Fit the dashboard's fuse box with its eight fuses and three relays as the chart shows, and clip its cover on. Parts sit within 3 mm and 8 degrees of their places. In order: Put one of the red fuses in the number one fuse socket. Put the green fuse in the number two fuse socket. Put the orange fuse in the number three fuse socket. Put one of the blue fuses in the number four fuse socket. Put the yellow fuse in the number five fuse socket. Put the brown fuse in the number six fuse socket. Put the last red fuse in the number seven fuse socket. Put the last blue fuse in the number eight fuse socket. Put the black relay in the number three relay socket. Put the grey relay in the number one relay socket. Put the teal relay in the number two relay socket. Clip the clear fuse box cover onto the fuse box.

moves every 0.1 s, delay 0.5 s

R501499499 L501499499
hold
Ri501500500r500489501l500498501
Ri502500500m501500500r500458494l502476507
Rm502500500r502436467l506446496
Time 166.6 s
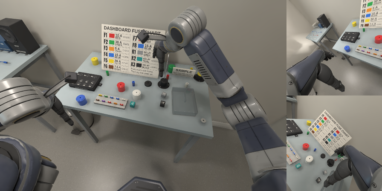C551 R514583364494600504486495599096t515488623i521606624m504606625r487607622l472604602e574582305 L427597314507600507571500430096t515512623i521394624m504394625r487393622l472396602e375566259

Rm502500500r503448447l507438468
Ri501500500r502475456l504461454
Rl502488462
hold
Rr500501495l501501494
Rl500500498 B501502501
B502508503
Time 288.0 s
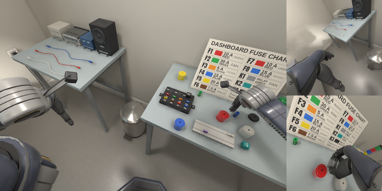C551 R606629344505600505566494574021t515528624i524564625m506564625r490542556l478542551e622584251 L427597314507600507571500430096t515512623i521394624m504394625r487393622l472396602e375566259

R476499514501482500500e499495511
R477499513500482500500e499492513
R477499513500481500500e498493514
R477499514501481501500e497496513
R476499514501482501500e496495515
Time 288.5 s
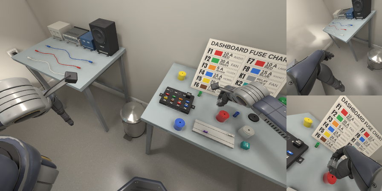C551 R593629352502600506536493593021t515528624i524564625m506564625r490542556l478542551e621583255 L427597314507600507571500430096t515512623i521394624m504394625r487393622l472396602e375567259

R476499514500482500500
R477499513500482500500
R477499513501482500500
R477499514501482500500
R477499514500482501500
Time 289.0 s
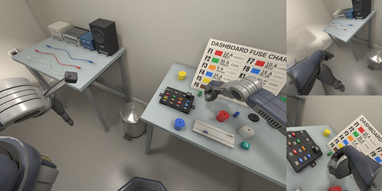C551 R580630360500600507502493600021t515528624i524564625m506564625r490542556l478542551e620579263 L427597314507600507571500430096t515512623i521394624m504394625r487393622l472396602e375567259

R477499514500481501500
R476499514501481500500
R476500514501482500500t503518495i498490496r499501500
R477500513500482500500e483501523
R480499511500484500500
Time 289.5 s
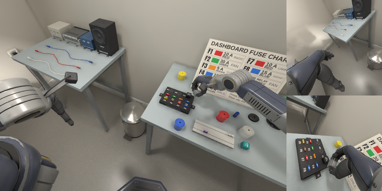C551 R567630368497600506468494595021t515528624i524564625m506564625r490542556l478542551e616578273 L427597314507600507571500430096t515512623i521394624m504394625r487393622l472396602e375567259

R489498506501491500500
R497500501
hold
hold
hold
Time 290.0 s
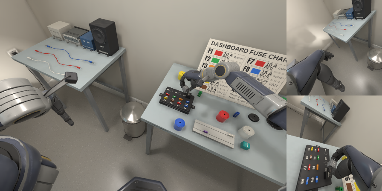C551 R555629376495600505438493579021t516528624i523564625m506564624r490543556l478542551e607579284 L427597314507600507571500430096t515512623i521394624m504394625r487393622l472396602e375567259

R500499499
R501499499
hold
R501500498t501518495m500493498
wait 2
R490500505500492500500
